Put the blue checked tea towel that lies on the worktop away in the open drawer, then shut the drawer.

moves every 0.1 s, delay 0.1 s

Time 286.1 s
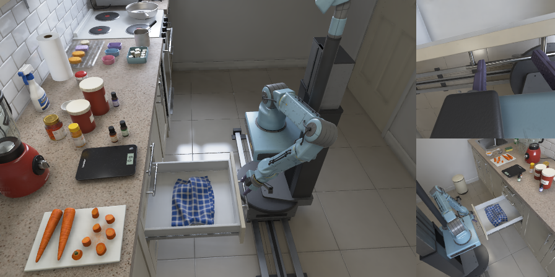C542 R546797482451587498495500600072e609682466

R488502499500500501500e496506497
R484502499500500502500e494509497
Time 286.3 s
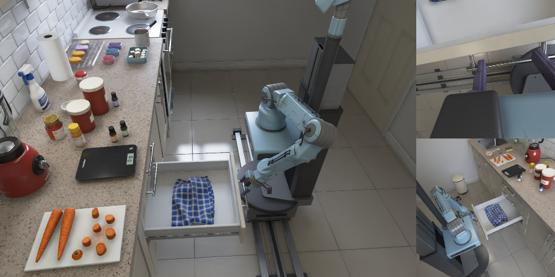C542 R545797482450586498495500600072e608683465

R478501499500499503500e488509496
R467501498499499504500e482510494
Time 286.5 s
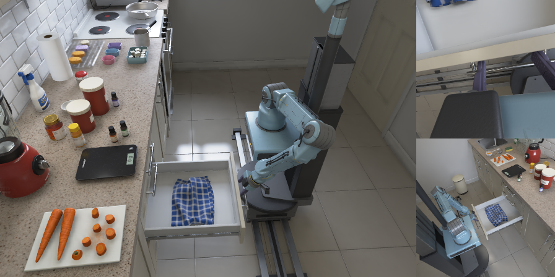C542 R541797481448586498495499600072e606685464

R458501497499499505500e477516494
R451501496499499507500
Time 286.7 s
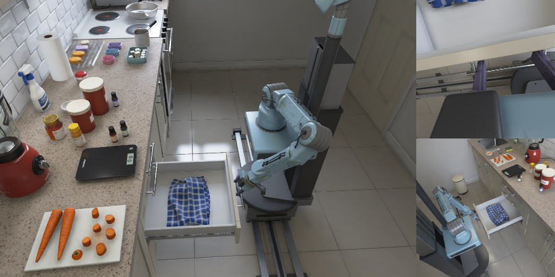C542 R535797481446584498495499600072e603686463

R445501496499499508500
R443501496499500508500
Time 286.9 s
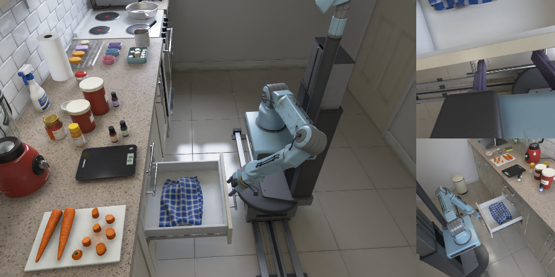C542 R522797480441581497495500600072e595692461

R442501496499500509500
R443501497499499509500
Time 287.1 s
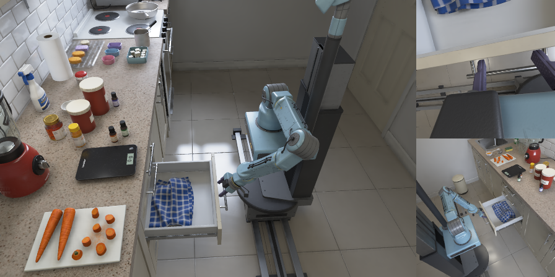C542 R513798480438578497495500600072e591695461

R442501497500499509500e474528498
R442500497500500509500
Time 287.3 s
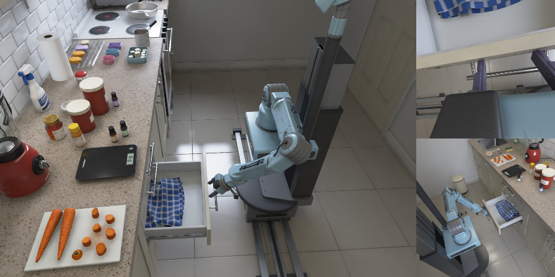C542 R497798479431573496495500600071e582703460

R442500497499500509500
R442500497499500509500
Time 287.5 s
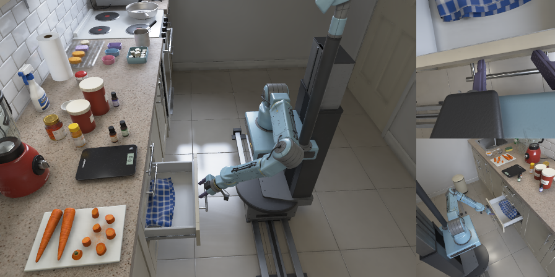C542 R485798478427568496495500600072e576709461

R443501496500500509500
R445501497500500508500e472530508
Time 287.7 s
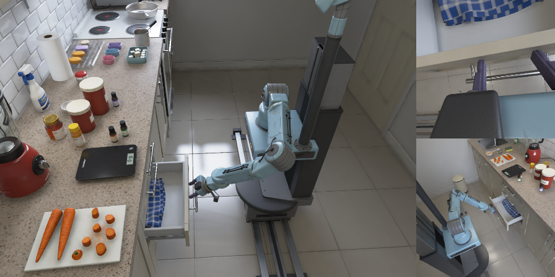C542 R472798478422563496495500600072e569715462

R446500497499499507500
R448500497499500506500
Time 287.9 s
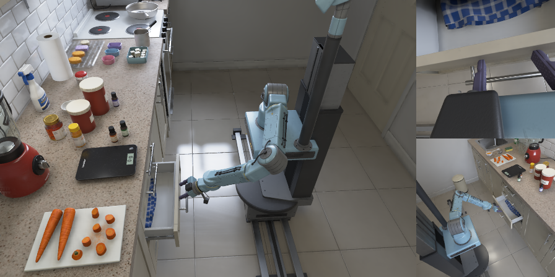C542 R463798477419559496495499600072e566718463

R452500497
R456500497500500501500
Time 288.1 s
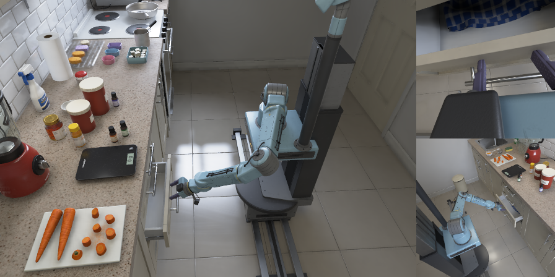C542 R452798477417555496495500600072e559722466

R465500498
R475500499
